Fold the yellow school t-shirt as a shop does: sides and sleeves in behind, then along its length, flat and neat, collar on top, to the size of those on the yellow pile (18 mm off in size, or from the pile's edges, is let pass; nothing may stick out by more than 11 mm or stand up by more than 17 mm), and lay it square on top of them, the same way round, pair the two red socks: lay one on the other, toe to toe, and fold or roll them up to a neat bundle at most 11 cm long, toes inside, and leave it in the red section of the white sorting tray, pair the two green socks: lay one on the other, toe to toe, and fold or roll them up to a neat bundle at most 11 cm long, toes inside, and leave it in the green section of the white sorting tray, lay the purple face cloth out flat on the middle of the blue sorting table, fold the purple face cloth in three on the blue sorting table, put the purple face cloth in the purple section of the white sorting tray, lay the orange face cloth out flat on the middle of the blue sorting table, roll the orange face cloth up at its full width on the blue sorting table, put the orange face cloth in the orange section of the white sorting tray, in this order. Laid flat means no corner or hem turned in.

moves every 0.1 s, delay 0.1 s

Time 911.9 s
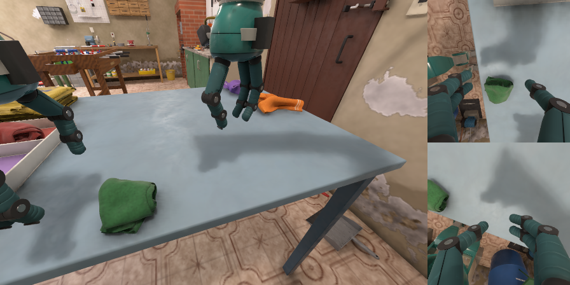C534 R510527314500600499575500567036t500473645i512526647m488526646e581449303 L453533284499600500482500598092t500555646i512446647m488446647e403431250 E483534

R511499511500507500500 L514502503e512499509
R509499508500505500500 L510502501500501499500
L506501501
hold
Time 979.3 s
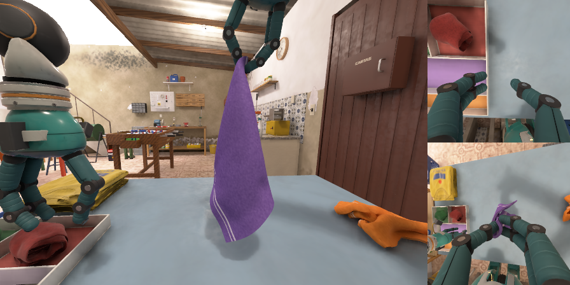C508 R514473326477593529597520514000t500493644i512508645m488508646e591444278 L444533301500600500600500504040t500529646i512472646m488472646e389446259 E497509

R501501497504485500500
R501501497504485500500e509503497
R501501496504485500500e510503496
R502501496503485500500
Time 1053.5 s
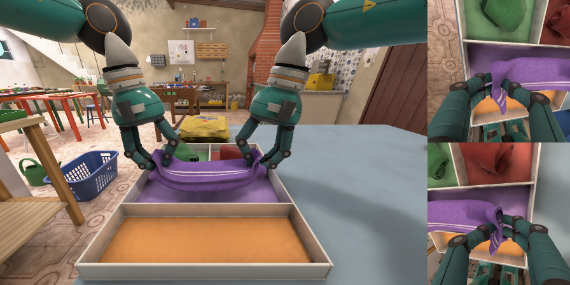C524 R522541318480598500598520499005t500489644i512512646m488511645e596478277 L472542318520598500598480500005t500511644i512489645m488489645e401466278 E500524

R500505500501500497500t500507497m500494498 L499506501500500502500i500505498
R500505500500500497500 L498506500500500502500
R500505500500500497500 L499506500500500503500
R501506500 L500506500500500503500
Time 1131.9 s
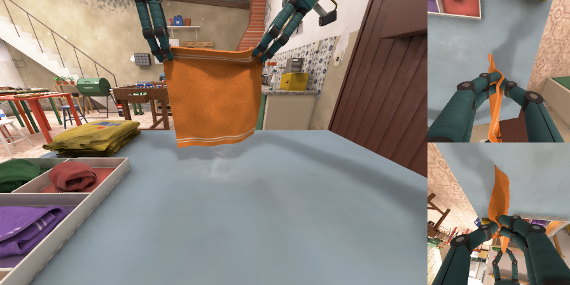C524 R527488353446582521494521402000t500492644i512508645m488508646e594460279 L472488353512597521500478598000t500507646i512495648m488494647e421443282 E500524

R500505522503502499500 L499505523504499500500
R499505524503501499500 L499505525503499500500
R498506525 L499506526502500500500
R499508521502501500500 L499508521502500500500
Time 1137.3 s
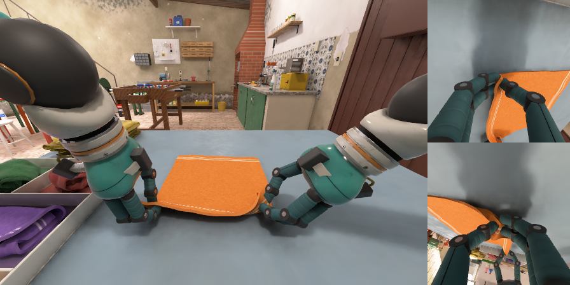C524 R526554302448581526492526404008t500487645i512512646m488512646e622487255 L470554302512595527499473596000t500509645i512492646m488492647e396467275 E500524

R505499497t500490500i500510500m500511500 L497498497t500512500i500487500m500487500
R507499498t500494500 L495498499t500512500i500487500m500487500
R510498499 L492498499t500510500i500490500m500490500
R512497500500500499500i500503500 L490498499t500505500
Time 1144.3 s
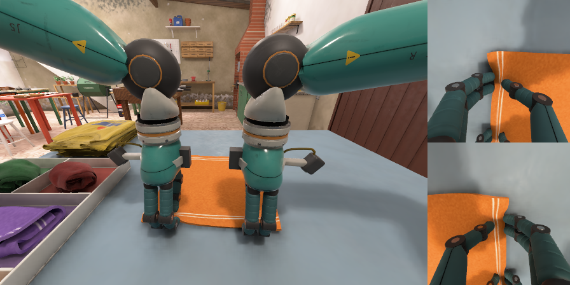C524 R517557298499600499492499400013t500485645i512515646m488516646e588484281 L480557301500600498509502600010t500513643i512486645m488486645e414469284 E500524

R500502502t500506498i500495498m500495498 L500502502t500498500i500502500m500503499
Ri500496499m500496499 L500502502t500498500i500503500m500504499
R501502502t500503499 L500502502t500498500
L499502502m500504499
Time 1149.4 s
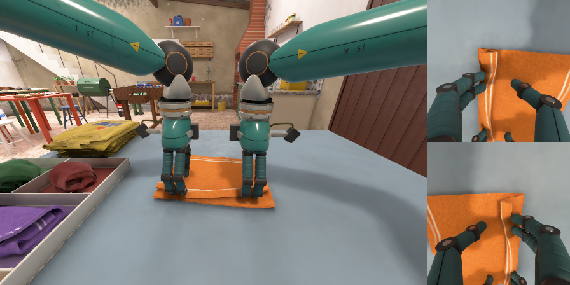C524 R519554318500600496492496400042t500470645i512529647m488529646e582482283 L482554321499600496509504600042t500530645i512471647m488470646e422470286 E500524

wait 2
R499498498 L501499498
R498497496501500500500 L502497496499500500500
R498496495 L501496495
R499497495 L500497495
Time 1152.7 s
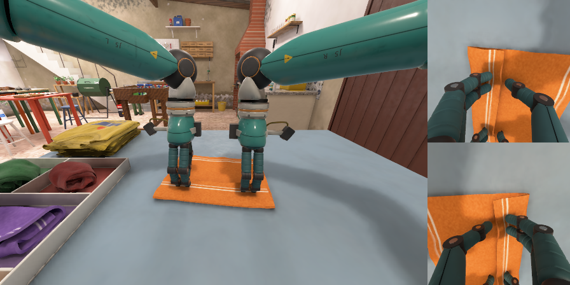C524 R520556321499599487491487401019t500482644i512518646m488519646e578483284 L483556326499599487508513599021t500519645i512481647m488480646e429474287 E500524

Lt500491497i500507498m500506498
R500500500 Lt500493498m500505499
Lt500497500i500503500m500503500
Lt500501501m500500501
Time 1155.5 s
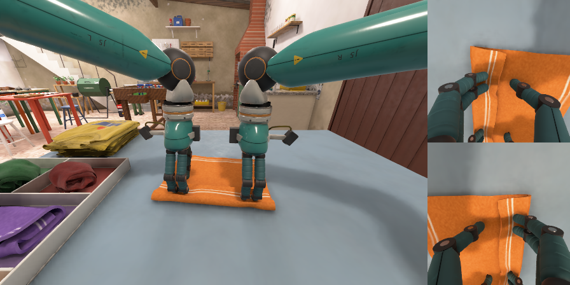C524 R519556318499600494492494401053t500464645i512534646m488534646e582483283 L482556322499600494508506599040t500530645i512472646m488473646e424472287 E500524

R500501497501500500500t500491500i500509500m500509500 L499501496501500500500t500513499i500485499m500485499
R500500497t500492500i500507500m500507500 L500501496t500511499i500488499m500487499
R500501497t500501500i500500501m500500501 L500500496t500511500i500489500m500488500
R499501497t500507500i500495500m500495500 L500500497501500500500t500502501i500498501m500498501
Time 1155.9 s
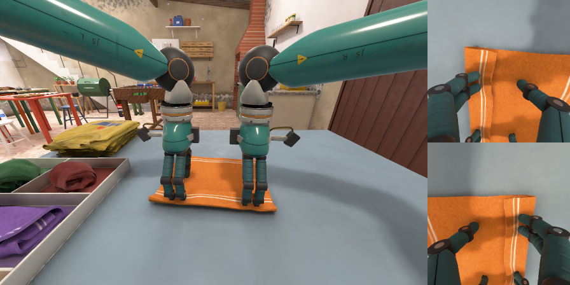C524 R519556317499600495492495400068t500456645i512541646m488542646e583483283 L482556321499600495508505600069t500543644i512457646m488458645e423472287 E500524

Rt500512500i500492500m500492500 L500501498t500492501i500507501m500507501
R500501499t500511499i500492499m500492499 L500501499t500486500i500512500m500512500
Rt500508499i500493499m500493499 Lt500487499i500511499m500511499
R500501500i500494500m500494500 Lm500508499
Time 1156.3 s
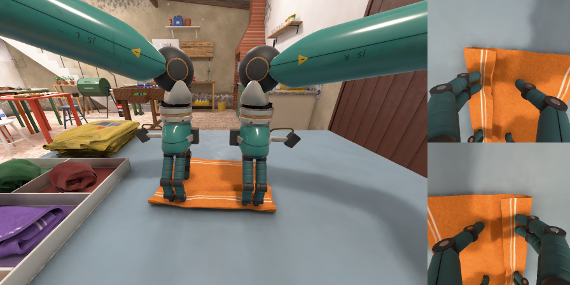C524 R519556317499600495492495400048t500469644i512534646m488534646e583483283 L482556320499600495508505600050t500533645i512465646m488466646e423472287 E500524

Rt500502500 Lt500495500i500506500m500506500
Lt500498500
Lt500500501
Lt500500501
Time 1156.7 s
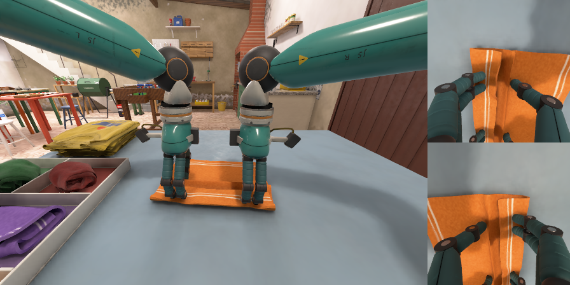C524 R519556316499600495492495400043t500470644i512531646m488531646e583483283 L482556320499600495508505600041t500529645i512471646m488471646e423472287 E500524

hold
Rt500499500
Rt500498501i500501501m500501501 L501501501500500499500t500503500i500499500m500499500
R500501502501501499500t500496501i500502500m500502500 L501502501i500498500m500498500
Rt500490501i500508500m500509500 L501502501500501499500t500512501i500489501m500489501
R499501502t500496500i500503500m500503500 Lt500505501i500496501m500496501
Rt500489500i500511500m500510500 Lt500513500i500488501m500488501
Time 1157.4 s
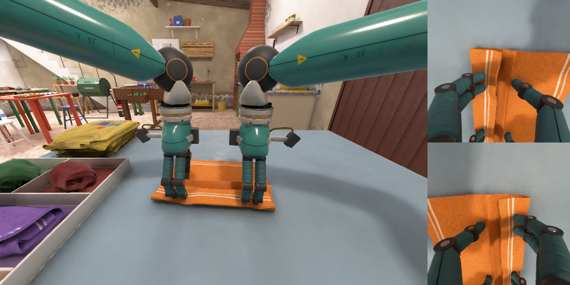C524 R519556317500600495491495401053t500464645i512534646m488535646e582483283 L482556320500600495509505600052t500535646i512466646m488466646e422472286 E500524

R500501501t500494500i500506500m500506500 L500502500t500506499i500494500m500494500
R500501501t500488500i500512500m500512500 L500502501t500515499i500484500m500485500
R500501501501500500500t500493500m500508500 Lt500508500i500491500m500491500
R500501501t500490499i500512500m500511500 Lt500514499i500484499m500484499
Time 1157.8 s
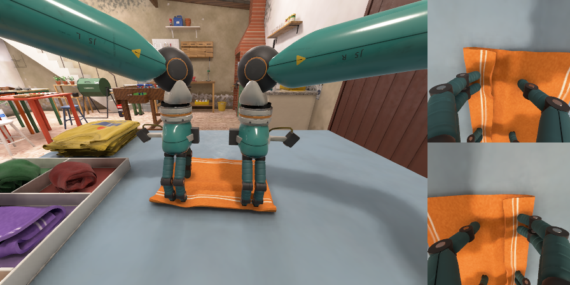C524 R519556317500600495491496401070t500456645i512542646m488543646e582483283 L482556321500600495509505600072t500545645i512456647m488456647e423472287 E500524

R500501501t500491499i500510500m500510500 L500502500501500500500i500489499m500489499
R500501501t500490500i500510500m500511500 Lt500513499i500485498m500486498
R500501501t500491500i500509500m500510500 Lt500510500i500489499m500490499
R500501501 L500501501t500510500i500488499m500491499
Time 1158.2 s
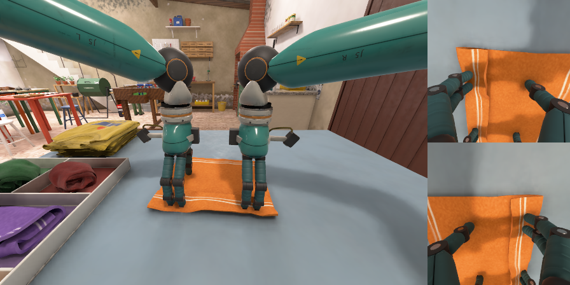C524 R519556318500600496491496400089t500446645i512553646m488552646e582483283 L482557321500600496509504600097t500557644i512444646m488443646e422472286 E500524

R500501501t500496500 Li500499501m500501501
Rt500506500i500499500m500499500 Lt500503499i500506501m500506501
Rt500512500i500494500m500493500 Lt500492501i500505502m500505502
Rt500516500i500491500m500490500 Lt500486501i500506501m500506501
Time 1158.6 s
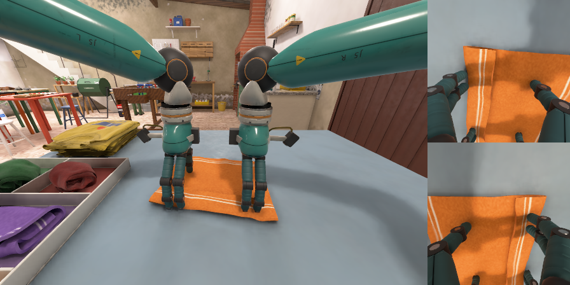C524 R519556318500600496491496400093t500445645i512556647m488556646e582483283 L482557321500600497509503600105t500564644i512441646m488442646e423472287 E500524

Ri500492501m500491501 Lt500483501i500506501m500507501
Lt500487501i500506501
Ri500496500m500496500
Ri500498500m500497500 Lt500495500i500503500m500502500
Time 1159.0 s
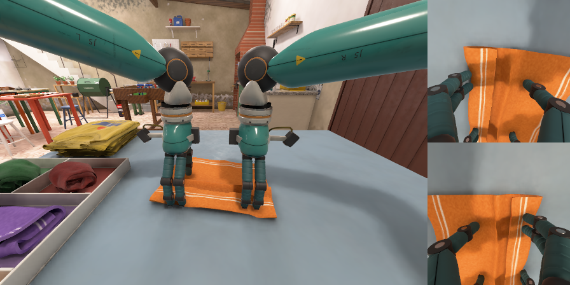C524 R519556318500600496491496400073t500458645i512549647m488548647e582483283 L482557321500600497509503600084t500549646i512447648m488448647e423472287 E500524

Rt500500501m500498500 Lt500496500m500502500
R500501501501500500500t500503500i500496500m500495500 L500501499t500496500i500502500m500502500
R501497499502504500500 L501499497502504500500t500495500i500503500m500504500
R501494496502508500500t500503500i500495500m500495500 L501497494506508500500t500495500i500504500m500504500
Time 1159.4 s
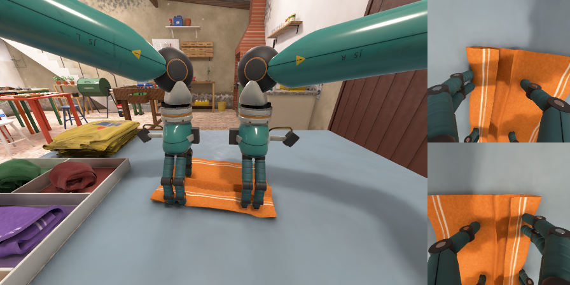C524 R519556318500600497490497401069t500460645i512546647m488546647e583483283 L482557321500600497509503600079t500546646i512449648m488450647e422472286 E500524

R500491492503506500500t500507499i500492499m500492499 L500493491506506500500t500494500i500505500m500505500
R499490488503502500500i500494500m500494500 L499491488504502500500t500495500i500505500m500504500
R498492482503501500500t500501500i500498500m500498500 L498492486t500492499i500507499m500507499
R497497479t500501501i500495501m500495501 L498495485t500499500i500500499m500501499
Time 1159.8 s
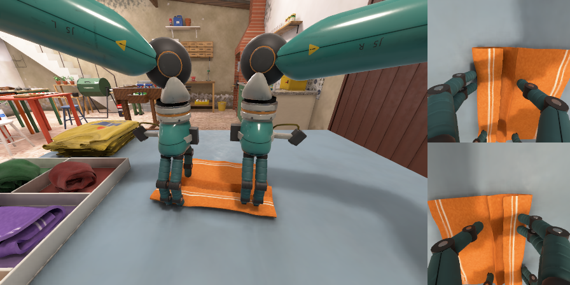C524 R519552314500600501484501401055t500466645i512539646m488538646e586480282 L482554317500600505516495599067t500539646i512455647m488455647e418468285 E500524

R497501478502500499500t500501501i500495500m500495500 L498498487501500499500t500496500i500507499m500508500
R497503479503500499500t500504500i500492500m500492500 L498501489503500499500t500496500i500512500m500512500
R497506484503500500500t500505500i500495500m500495500 L498505490
R497508490t500505500i500495500m500495500 L499507493499500500500t500495500i500511500m500510500
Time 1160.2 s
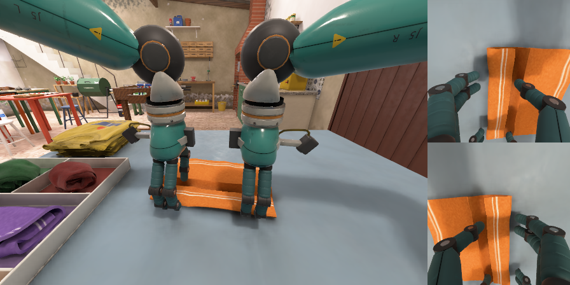C524 R518553305501600505483505402048t500468645i512533647m488532647e588481281 L481553312501600508516492598052t500534645i512464647m488465647e415467284 E500524

R498508495i500495500m500495500 L500508497t500496500i500505500m500505500
R499507498t500502500i500497500m500497500 L500507499497500501500t500499500i500501500m500501500
R500505500499500500500i500497500m500498500 L500504499t500496499i500503499m500503499
Lt500499500i500501500m500501500
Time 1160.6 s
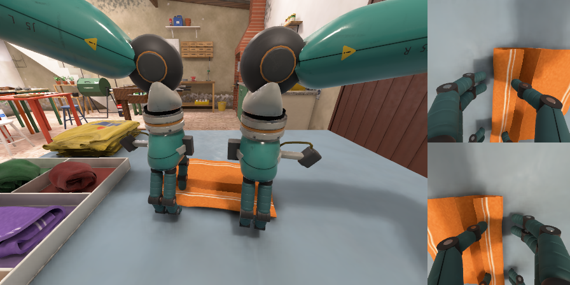C524 R517556303501600506483506402039t500472645i512529647m488528647e588483281 L481556310501600504516495599042t500530645i512470647m488471647e416469285 E500524

Lt500496499i500504499m500504499
Rt500499500 Lt500493499i500506499m500505499
Lt500499500i500501500m500501500
R500501500 L500501500t500502501m500498501
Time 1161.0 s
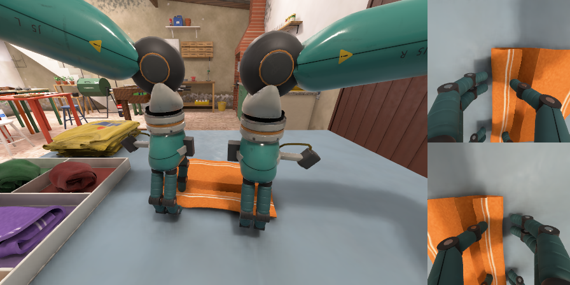C524 R517556303501600505483505402038t500472645i512527647m488527647e587483281 L481556310500600504516496599033t500525644i512475646m488475646e416469285 E500524

R500502500 L500502500
R500503500 L500503500t500503501
R500503500 L500503500t500503501
hold
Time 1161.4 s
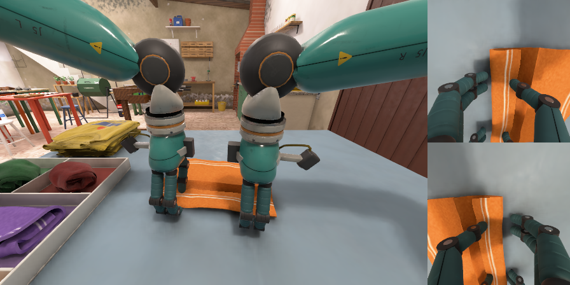C524 R517557303500600505483505402038t500472645i512527647m488527647e587483281 L481557310500600504516496599037t500527645i512474646m488473647e416469285 E500524

R500502500
L500502501
R500502500 Lt500503501
Rt500500501 L500502500
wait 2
Lt500503501
hold
R500502500498500500500 L499502501498501500500
R500502501496500500500t500502500i500497500m500497500 Lt500499500i500502500m500502500
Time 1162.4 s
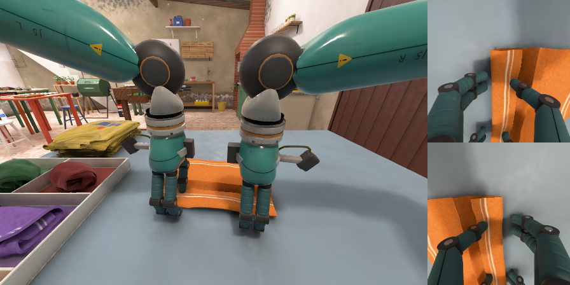C524 R517557303501600506483506402038t500472646i512527647m488527647e587483281 L481557310501600505516495599038t500528646i512474646m488473647e416469285 E500524

Rt500504499i500497499 L500502501t500497500
R501502502t500503500i500497500 L500502502499500500500m500502500
R501502502t500502500 L500502503t500498500
R501502502t500505499i500497499m500497499 L500502502t500495499i500503499m500504499
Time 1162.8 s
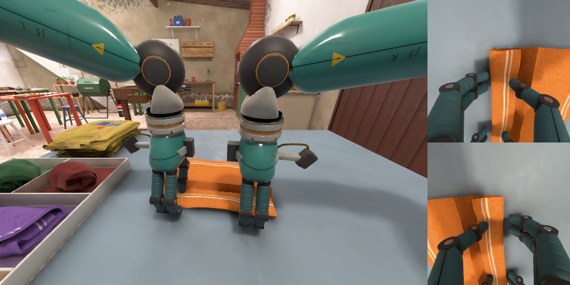C524 R517557304501600503483503401033t500474645i512525646m488525647e587483281 L481557311501600503517496598033t500525645i512475646m488475647e416469285 E500524

R501502502t500504500i500496500m500495500 L500502502t500496500i500504500m500505500
R501502503t500502500i500498500m500498500 L500502502
Rm500499501 L500502502t500497501i500503501m500504501
R500502502t500503501i500496500m500495500 L500502502t500497501i500504501m500505500
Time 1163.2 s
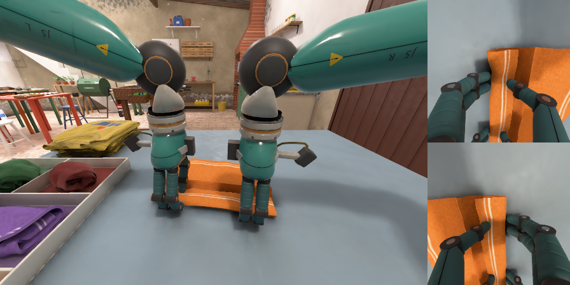C524 R517557305500600503483503401027t500478645i512522646m488521646e587483281 L482557312501600503517497598026t500521645i512478646m488479646e416470285 E500524

R501502503 L500503502t500496501i500505500m500505500
R501502503t500503501i500496500m500494500 L500503502t500496501i500506500m500506500
R501502503t500504500i500496500m500495500 L500503502t500495500i500506500m500505500
Rt500504500i500496500m500495500 L500503502t500498499i500502499m500502499
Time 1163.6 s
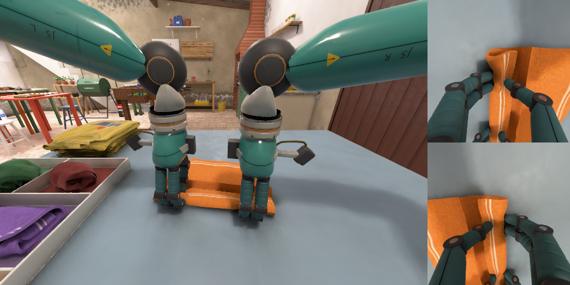C524 R517557306501600503483503401018t500482645i512518646m488517647e587483281 L482556313501600503517496598016t500516646i512483647m488484647e417470285 E500524

R501502502t500504501i500495501m500494500 L500503502t500495498i500504498m500505498
R501502503i500495500m500494499 L500502502t500492498i500506498m500507498
Rt500504500i500495500m500493499 L500502502t500493498
R501503502t500504500i500494499m500493499 L500502502
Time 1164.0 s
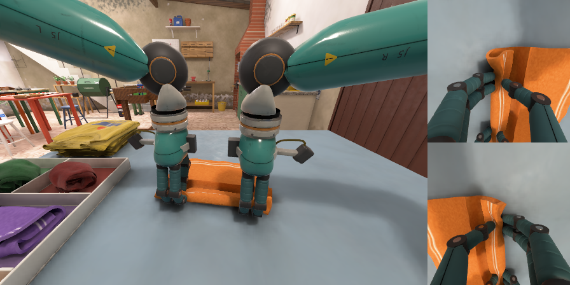C524 R518556307500600503483503401009t500487645i512513647m488512647e586483281 L482557314501600503517497598006t500511644i512488645m488489646e418470285 E500524

Rt500504501i500494500 Lt500496499i500504499m500504499
R500502500t500504501i500495500m500495500
Rt500499500i500494499m500494499 L499503500
Ri500493499m500493499 Lt500496499i500504499
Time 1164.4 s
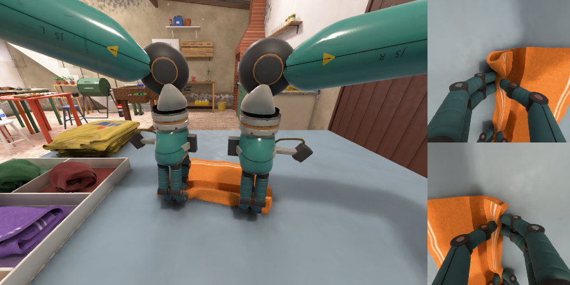C524 R517556308500600503483503401002t500489646i512509648m488508648e586483282 L482557314501600503517497598003t500509644i512489646m488490646e418470285 E500524

Ri500493499m500492499 Lm500504499
R501502500i500493499
Rt500503499i500496498m500496498
Rt500507498i500494497m500494497 Li500505499
Rt500510497i500492496m500493496
hold
Rt500510496m500492496 Lt500495498i500505498m500505498
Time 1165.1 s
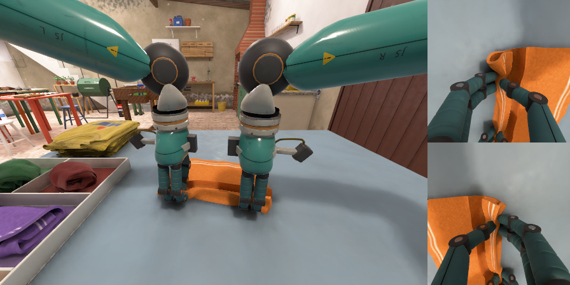C524 R517556307500600503483503401000t500488646i512506648m488505648e586483282 L482557314501600503517497598003t500509644i512489646m488490646e418470285 E500524

R501500501498500500500 L499501500498500501500t500494498
R501498502496500500500 L499498499496500501500
R501496504494500500500 L499495500494500502500i500505498
R502493504492500501500 L500492501492500502500
